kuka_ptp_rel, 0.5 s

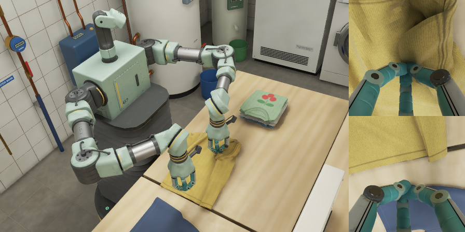R joints 97 44 -90 99 128 -111 132, 526 -235 893, 7 0 -100, 76 -65 5, 0, tips 0 -2 145, -6 7 142, -10 -2 147. L joints 94 16 -98 90 -117 100 54, 512 31 831, 0 0 -100, 98 19 0, 0, tips 0 6 148, 4 -3 147, -6 -6 148. Torso joints 254. Base. Camera 1004 -841 1900, -47 59 -65, 82 56 -9

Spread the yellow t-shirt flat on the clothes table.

R: PTP_REL {A1 0.13, A2 0.61, A3 -0.01, A4 1.13, A5 1.04, A6 -0.90, A7 -2.36}
R: GRIP(33.9)
L: PTP_REL {A1 -0.18, A2 -0.17, A3 -0.25, A4 -0.50, A5 0.08, A6 -0.25, A7 -1.09}
